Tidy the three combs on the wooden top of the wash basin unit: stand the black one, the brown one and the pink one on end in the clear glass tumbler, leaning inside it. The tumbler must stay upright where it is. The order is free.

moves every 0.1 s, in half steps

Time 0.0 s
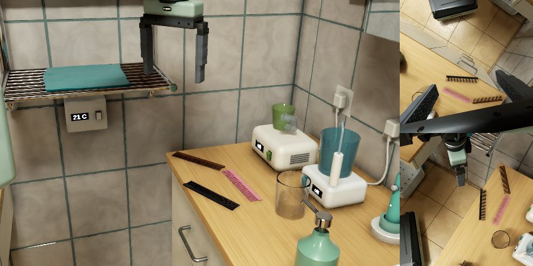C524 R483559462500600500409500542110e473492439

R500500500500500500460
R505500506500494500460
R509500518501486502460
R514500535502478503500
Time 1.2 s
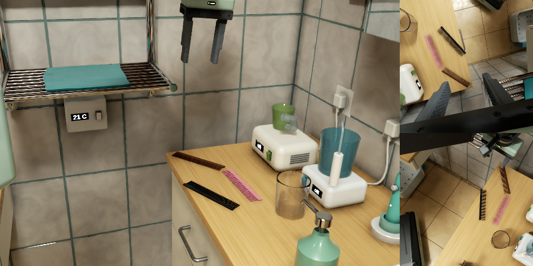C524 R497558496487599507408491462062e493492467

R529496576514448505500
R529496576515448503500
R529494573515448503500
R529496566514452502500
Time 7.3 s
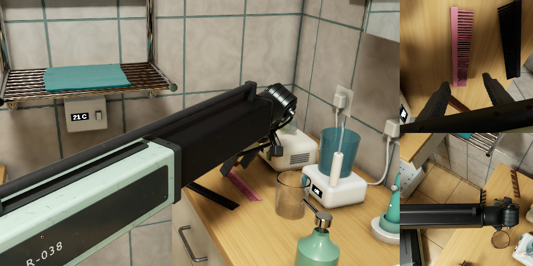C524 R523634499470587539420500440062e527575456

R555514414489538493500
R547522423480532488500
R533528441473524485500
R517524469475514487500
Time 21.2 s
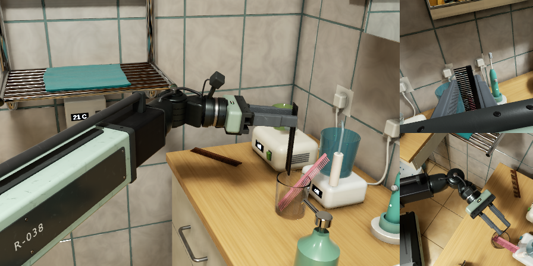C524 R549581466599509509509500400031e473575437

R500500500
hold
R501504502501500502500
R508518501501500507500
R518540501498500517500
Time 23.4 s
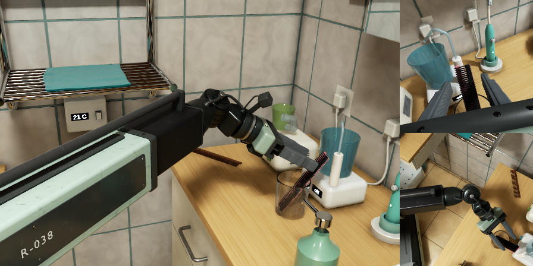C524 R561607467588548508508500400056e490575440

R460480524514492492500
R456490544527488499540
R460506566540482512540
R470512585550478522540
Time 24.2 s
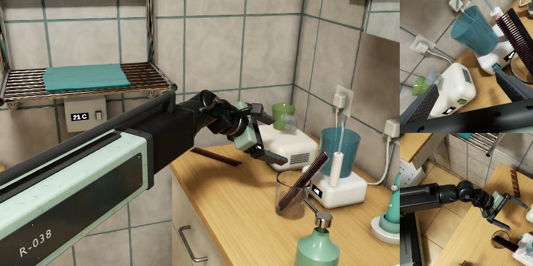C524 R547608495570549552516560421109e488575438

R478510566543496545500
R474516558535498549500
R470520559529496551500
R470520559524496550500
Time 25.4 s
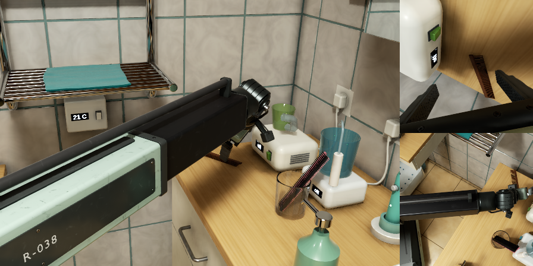C524 R523627526491578562439545434109e516575463

R474544495456500534500
R473542488451500525500
R479540489451502512500
R486534485454502500500
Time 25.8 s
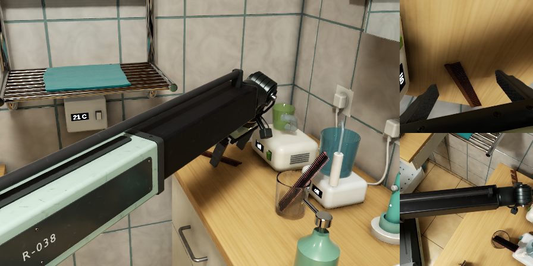C524 R517636524475591534433509427109e521575480

R493524491467502493500
R496514498481500489500
R500506500491500492500
hold
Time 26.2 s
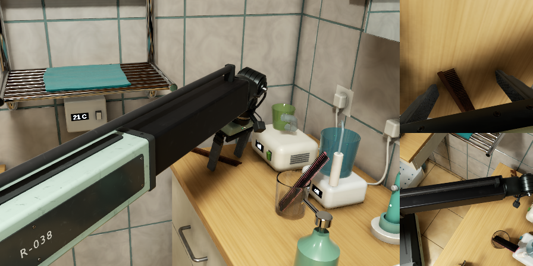C524 R516640523480596518432500427109e517575489

hold
hold
R498504501494498492500
R494508499486498485500
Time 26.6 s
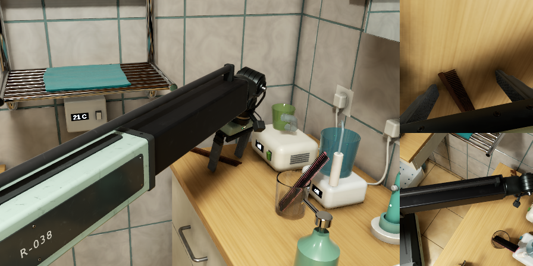C524 R517640523483597516432500426109e516575490

R496508498484500482500
R502506496486500483500
R499504498493500491500
hold
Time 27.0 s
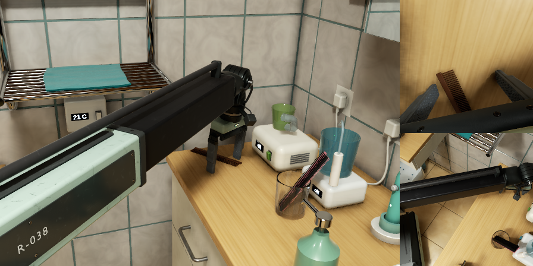C524 R516642523493600507433500426109e509575496

hold
R500500500500500500460
R500500500500500500460
R500500500500500500460
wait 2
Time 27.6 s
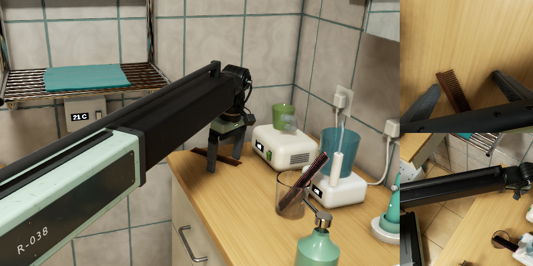C524 R516642523493600506432500426088e509575496

R502500499500500500460
R500500497500500500460
R499500498500500500460
R500500500500500500460
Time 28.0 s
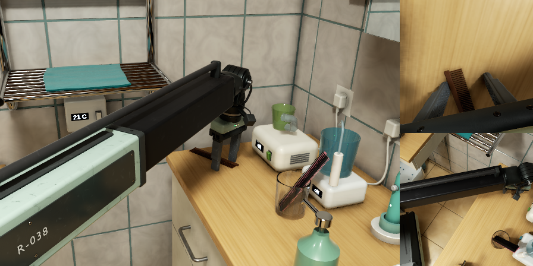C524 R516642523493600506432500426051e509575496

R500500500500500500475
hold
hold
R500500500500500500493
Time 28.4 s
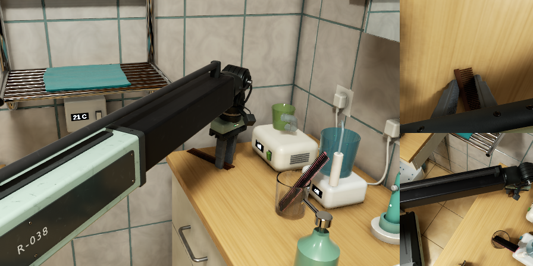C524 R516642523493600506432500426031e509575496

R500500500500500500504
hold
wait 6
R504496502506500508500
R501492504516500518500
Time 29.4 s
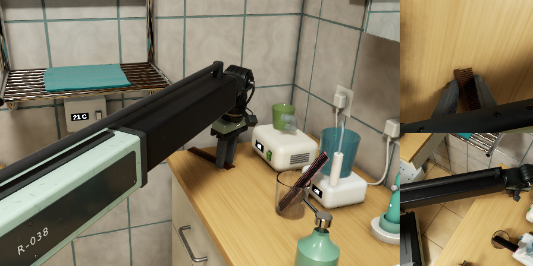C524 R516642523489599510432500426031e511575495

R506482508530502522500
R507472509540506522500
R521468514545512506500
R534468517545516483500
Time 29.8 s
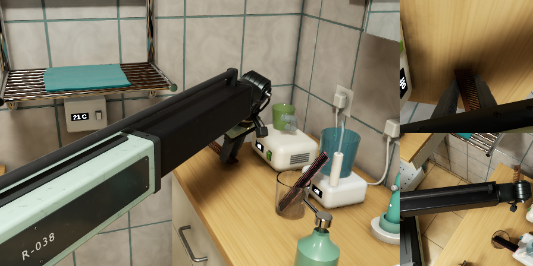C524 R520636526484591539428516432031e518575480

R540470509537516463500
R545474493525512448500
R542476480510506439500
R542470472501500433500
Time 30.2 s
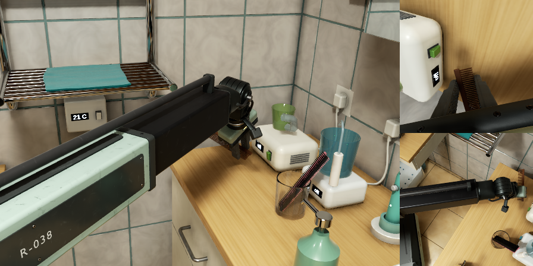C524 R529631524521583552438552441031e505575467

R538466468494496434500
R533458461487494434500
R531452458484494437500
R529446452479494438500
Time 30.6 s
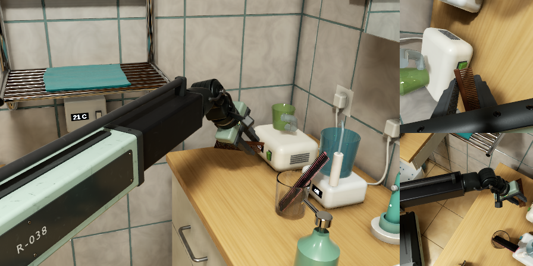C524 R537622515555570546471568432031e491575462

R528440448475494438500
R525434445471494439500
R526430436466496440500
R524422430465500441500
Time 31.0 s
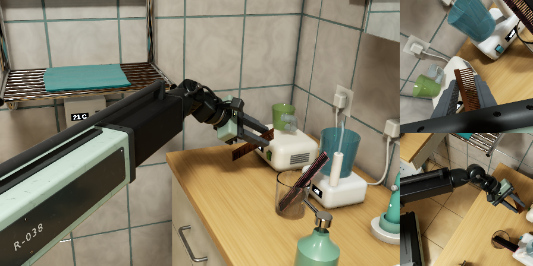C524 R542608501579550535502555417031e480575455

R521420426461502444500
R515416422460504445500
R515408415460508445500
R513406416462510448500
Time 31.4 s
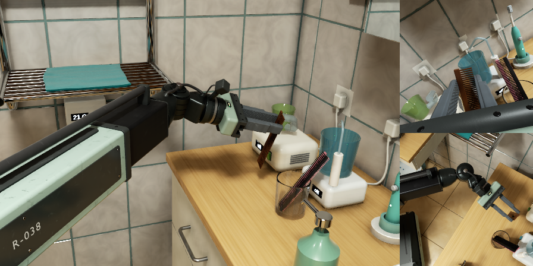C524 R546591484595524521516524404031e473575447

R512412412467514455500
R512424415471514462500
R514458433478512479500
R516490452485510494500
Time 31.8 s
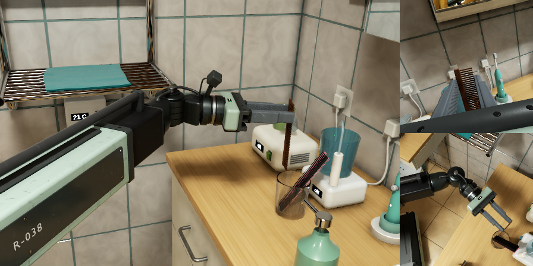C524 R549580468599507510510502401031e472575438

R512500476
hold
hold
R506520501499500508500
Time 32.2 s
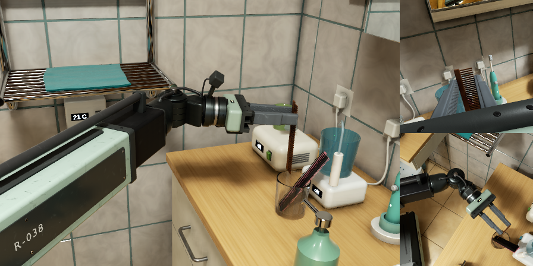C524 R550580466599508509509500400031e473575437

R517538499498500517500
R527558499497500525500
R530574502497500532500
R531570504499500531500
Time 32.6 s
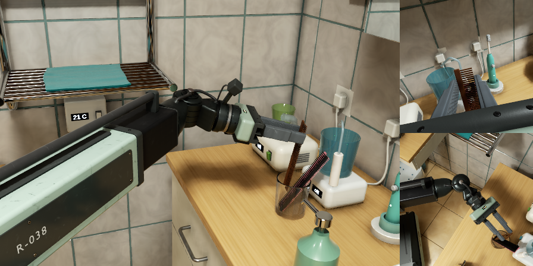C524 R556593466596527508508500400031e479575438

R528560503498500527500
R525552503498500524500
R521546501499500521500
R517536499498500517500
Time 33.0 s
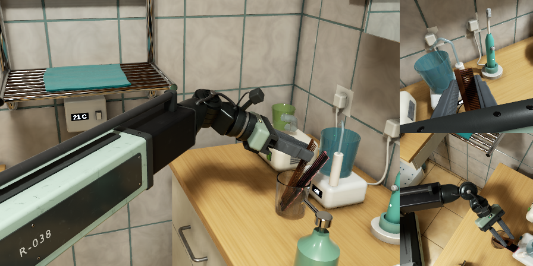C524 R561604467590542508508500400031e488575439

R514526502497498512525
hold
R502506499500500503500
hold
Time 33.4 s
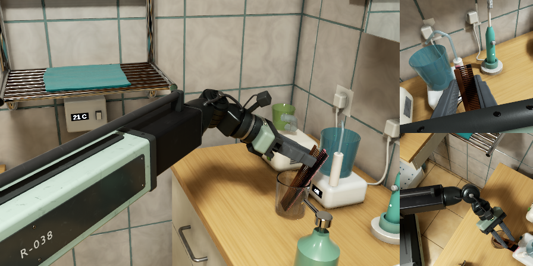C524 R562606467588547508509500400040e491575440

R500500500
hold
hold
hold
R486488498501500494500
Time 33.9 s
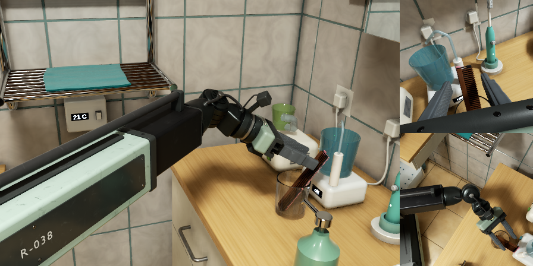C524 R562606467588547508509500400056e491575440

R470472498503500488500
R456456496502500480500
R448440495502500473519
R447428491503502468500
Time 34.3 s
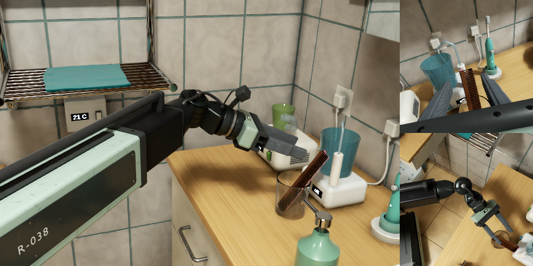C524 R553598466594534509509500400056e480575438

R453426491503502468500
R466438499502500473500
R477454500502500480500
R490476500
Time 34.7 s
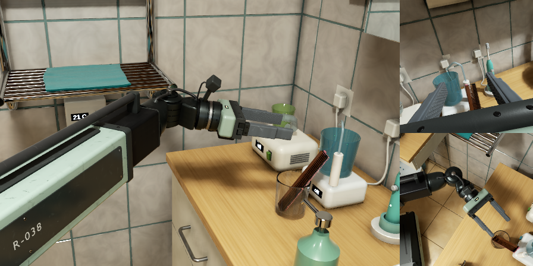C524 R545585465599515509509500400075e470575436

R497492500
hold
hold
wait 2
R500498503
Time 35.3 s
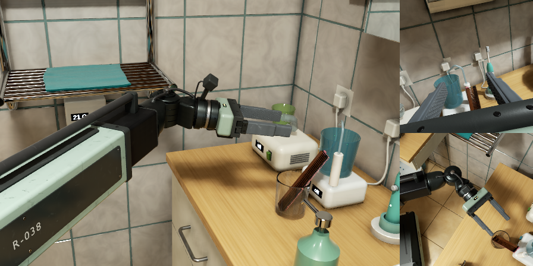C524 R545584465599514508508500400075e469575436

hold
hold
hold
hold
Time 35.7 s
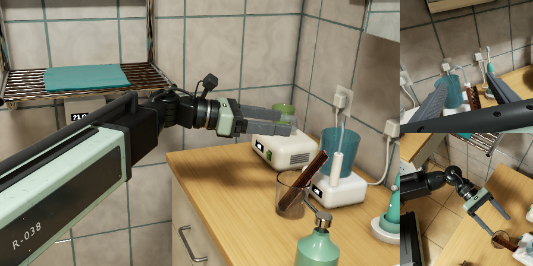C524 R545584466599513508508500400075e469575436

hold
hold
hold
hold
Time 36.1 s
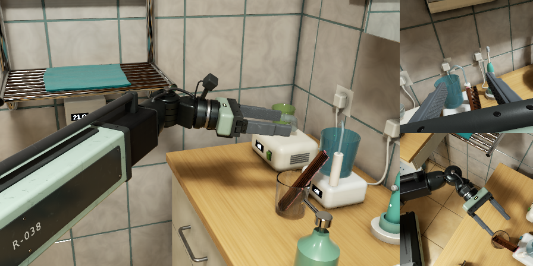C524 R545584466599513508508500400075e469575436

done
